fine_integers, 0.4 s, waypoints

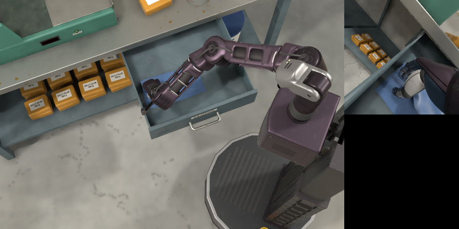R 551 -51 727, 0 0 -100, 80 -60 0, 32, tips 12 17 104, 17 62 105, 3 62 105, -11 62 103, -23 64 92. Camera 147 504 2571, 15 -27 -95, -91 -41 -3
55068,-5089,72657,28080,14079,-77,3244,1247,1673,10437,1750,6167,10519,335,6187,10533,-1052,6165,10261,-2328,6361,9178

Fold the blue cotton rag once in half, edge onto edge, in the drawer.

55078,-5094,72660,28080,14079,-78,1944,1251,2272,10440,1748,5359,10520,337,5376,10533,-1052,5195,10261,-2333,5557,9177
